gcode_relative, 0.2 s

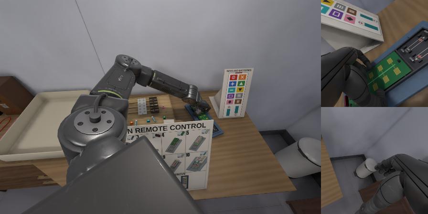R 505 -161 380, 0 0 -100, 100 0 0, 81, tips 13 -10 103, 18 89 104, 3 89 105, -11 90 102, -24 88 86. L 551 274 20, -1 -4 -100, -96 27 0, 29, tips 13 -11 92, 13 -67 92, 5 -38 53, -9 -36 47, -18 -36 43. Base. Head 53 49. Camera 101 62 600, 39 52 -76, 80 -61 0

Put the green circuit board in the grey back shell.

T2 G91 G1 X0.3 Y-0.2 Z-0.4 A0.0 B0.0 C0.0 S13.4
T2 M100 (thumb) -0.1 2.6 0.4
T2 M100 (index) -1.0 -4.1 1.5
